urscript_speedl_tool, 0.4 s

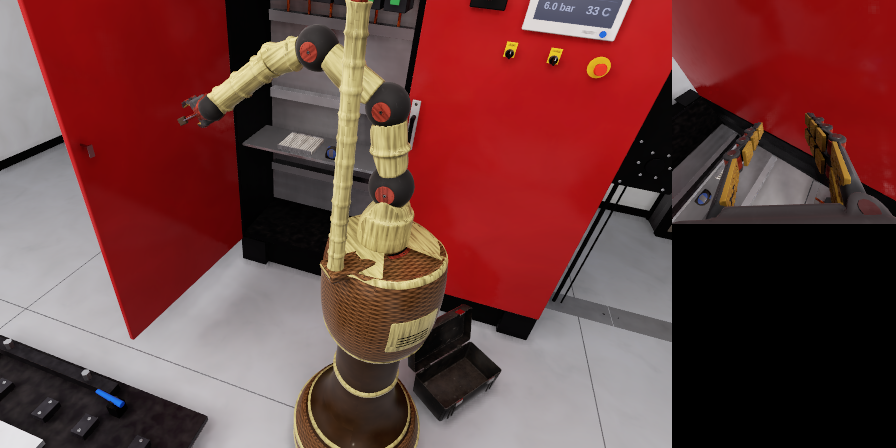R -474 577 1451, -46 40 79, -50 -85 15, 68. Camera 1817, 4 58 81, 100 -7 0

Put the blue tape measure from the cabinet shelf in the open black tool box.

speedl(in_tool([-0.222, -0.089, 0.008, -0.04, -0.10, -0.44]), a=5)
rq_move(24)
